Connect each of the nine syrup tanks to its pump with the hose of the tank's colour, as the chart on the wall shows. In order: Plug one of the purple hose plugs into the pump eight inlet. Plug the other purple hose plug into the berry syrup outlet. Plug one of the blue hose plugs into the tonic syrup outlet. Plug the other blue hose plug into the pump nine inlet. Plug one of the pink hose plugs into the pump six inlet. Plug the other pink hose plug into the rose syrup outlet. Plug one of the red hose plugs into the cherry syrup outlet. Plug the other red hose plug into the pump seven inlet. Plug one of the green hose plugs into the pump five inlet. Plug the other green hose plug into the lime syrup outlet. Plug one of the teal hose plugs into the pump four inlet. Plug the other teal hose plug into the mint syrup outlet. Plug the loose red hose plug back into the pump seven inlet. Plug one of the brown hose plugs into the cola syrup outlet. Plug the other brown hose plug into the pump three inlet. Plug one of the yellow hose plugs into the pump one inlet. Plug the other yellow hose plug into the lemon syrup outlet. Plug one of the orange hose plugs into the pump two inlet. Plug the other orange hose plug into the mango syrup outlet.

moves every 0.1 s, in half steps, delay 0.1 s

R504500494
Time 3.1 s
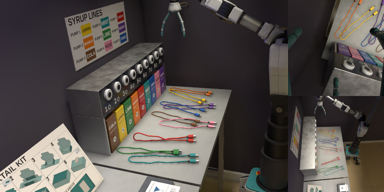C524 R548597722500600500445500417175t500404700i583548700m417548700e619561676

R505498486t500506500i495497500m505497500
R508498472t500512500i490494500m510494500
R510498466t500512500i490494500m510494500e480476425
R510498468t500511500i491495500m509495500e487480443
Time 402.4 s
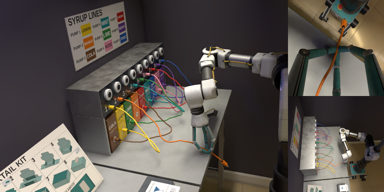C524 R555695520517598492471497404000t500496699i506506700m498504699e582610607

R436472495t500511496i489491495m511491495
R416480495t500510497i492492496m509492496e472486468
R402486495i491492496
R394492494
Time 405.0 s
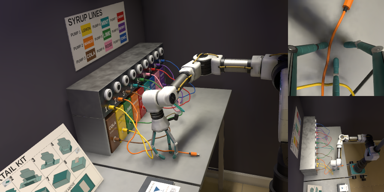C524 R510695518517598492471497404043t500471699i525514700m477514699e566611585

R500470498
R500446498t500503500i497499500m500500501
R502436498502502500500t500505500i495497500m504498500
R506444498502506498500t500505500m505497500
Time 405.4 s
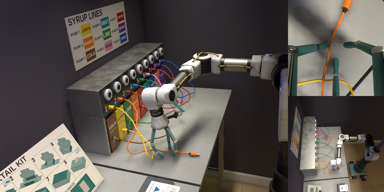C524 R510691519517598492471497404042t500473700i523514700m475514700e566609585

R510452497506526492500t500505500i496497500m505497500
R516454495513548487500t500502499i497498499m503498499e497462488
R526454493519572483500t500508498i490494497m510494497
R538454492525588479500t500501500i499500500m501499500
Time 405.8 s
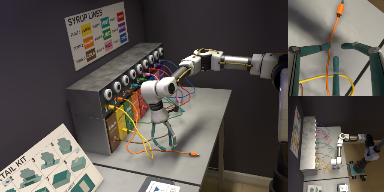C524 R512683518520598493458502409029t500479699i518510699m481511699e566605585

R546460493531600478500t500499501i502501501
R552470493535606476500e501460490
R552486493537606478500e499460486
R550500495539602478500
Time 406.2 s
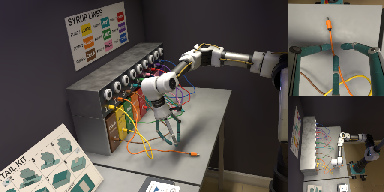C524 R519678518528596496420521444028t500480699i517510699m482510699e566598583

R538512494537592482500
R524518495533580484500
R512516497525556489500
hold
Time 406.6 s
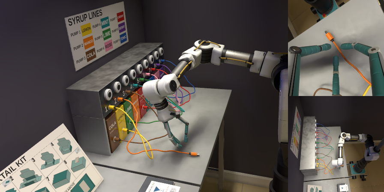C524 R525679518536593498407535492028t500480699i518510699m482510699e565593581

hold
hold
hold
hold
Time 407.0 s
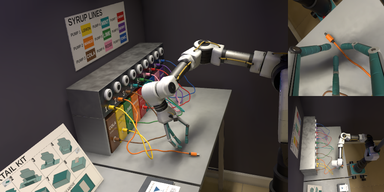C524 R526680518537593499407537503028t500480699i518510699m482510699e565593579

R522518497500508500500
R542538498500518500500
R560556499500524500500e521514547
R562560499500526500500e522516545
R548556499500520500500e514516531
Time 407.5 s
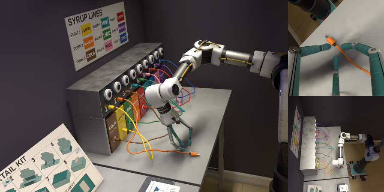C524 R529684518537593497408537507028t500480699i518510699m482510699e566594583

R528548498
R512540497
R504532496
R504522496
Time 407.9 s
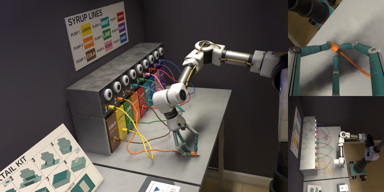C524 R536693518537593494409537517028t500480699i518510699m482510699e568597587

R508512496
R510508497
R512506497500500498500t500502500i498499500m503499500
R508510496497500490500t500499500i496498500m504498500
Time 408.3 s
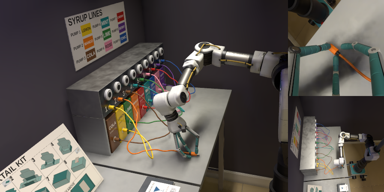C524 R537695518537593493409538517029t500479699i518510699m482510699e568598587

R504512498495500480500m504498500
R502512498495500480500i496498500m504497500
Rt500499500i496498500m504498500
Rm499502501
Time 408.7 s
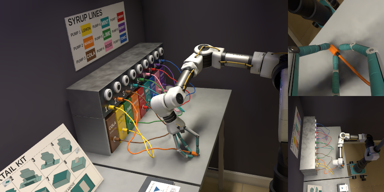C524 R537696518544590491412544516023t500477699i513506699m486506699e567601586

R506504496i497500501
R504496496t500503500i498500500m503500500
R504488496t500509498i490496497m511495497
R504476496t500515496i483491493m519490493
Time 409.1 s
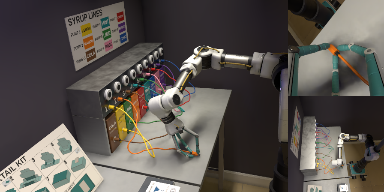C524 R538696517546588491413547516020t500476699i510505699m488506699e566602585

R502462496t500515495i481489491m520488491
R502450498t500515496i482489492m519488492
R502444498t500513496m518489492
R500454498i482490492e504474500
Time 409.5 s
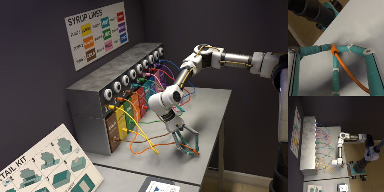C524 R538691517546588491413547516012t500481698i507504698m492504698e567600586

hold
hold
hold
hold
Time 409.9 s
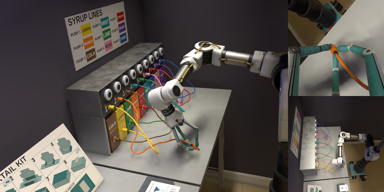C524 R538686517546588491413547516012t500481698i507504698m492504698e567597586

hold
R506480502492480506500t500520493i474484486m527484486
R510460509483460509500t500523492i470482484m530482484
R515438521475440515500t500523492i470482483m531482483
R518424531473430519500t500523492
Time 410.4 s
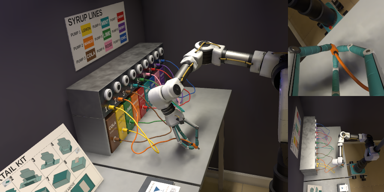C524 R538685518546588491412547511011t500481698i507504698m492504698e568596587

R522412545473422521500e541468552
R523404559477416521500e551460557
R524398577483410519500
R523396593491406520500
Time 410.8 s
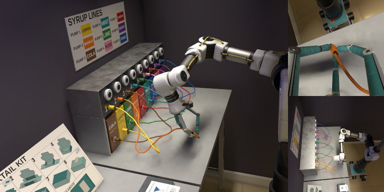C524 R541672525538592495412535467010t500481698i507503698m492504698e574591595

R520402609501402516500e560448547
R517412621509400511500e562418531
R511424629518396505500e565398518
R505436632522392497500e568382504
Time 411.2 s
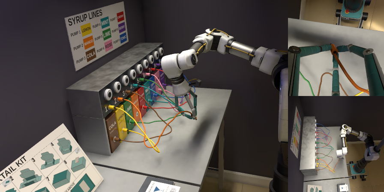C524 R543657542528596509437526427010t500481698i507503698m492504698e583583603

R497452638524390493500e566402504
R486466641527390487500e566420508
R474484643527390485500e559460523
R462500640527390485500e552494537
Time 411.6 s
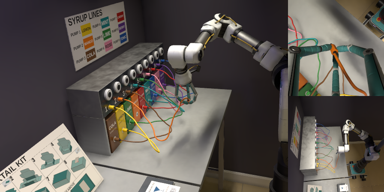C524 R541649565516593533486536408010t500481698i507503698m492504698e593567604

R445520631527392487500e545526551
R431538620525394489500e543546558
R416558604522396495500e537572564
R407572587522398503500
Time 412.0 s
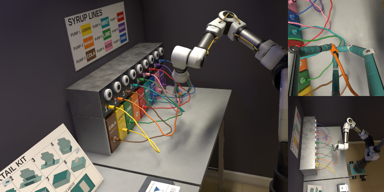C524 R534650585501587549534546418010t500481698i506503698m492504698e601568610

R398582569521402511500
R395590554521410521500
R392596540520424535500t500525491i470483484m531483484
R390600528515440549500e535634554
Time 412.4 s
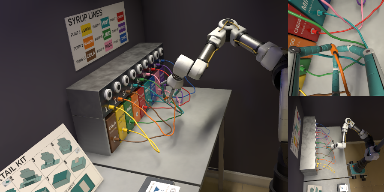C524 R515662600469580551571555456010t500481698i506503698m492504698e606580620

R393600516511456563500e533660548
R401596509506470570500
R416588501508478577500
R434576496510484575500
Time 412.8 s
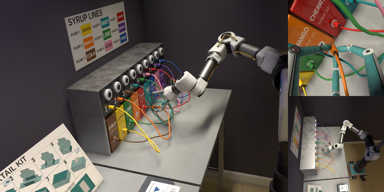C524 R496675604436564544561576478010t500482698i506504698m492504698e609601626

R452562491511486561500
R469546488508490544500
hold
hold
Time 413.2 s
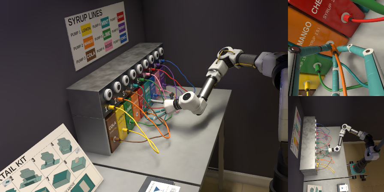C524 R485683604416537541534593486010t500482698i506504698m492503698e609620627

R496506496
hold
R498502496500500502500
hold
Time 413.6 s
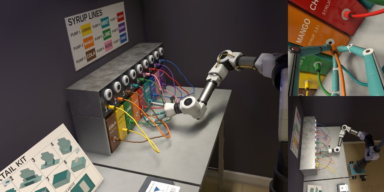C524 R484685603414532540529595487010t500482698i506504698m492503698e609623626

hold
R492500502502498502500
R486500503502496502500
R484500505
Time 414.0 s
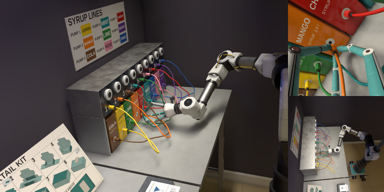C524 R484685603414531540528595487010t500482698i506504698m492503698e609624626

R486498503
R488498503
R488498503
R488498503
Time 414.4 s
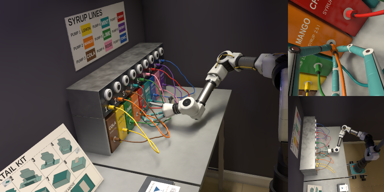C524 R481685604413530539528595488010t500482698i506504698m492503698e608624626

R488500503
R488498503
R488498503
R488498503
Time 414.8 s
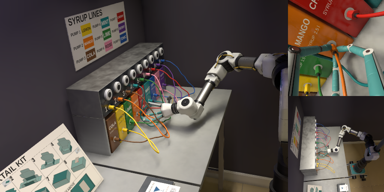C524 R480685605413530538528595488010t500482698i506504698m492504698e608624625

hold
hold
hold
hold
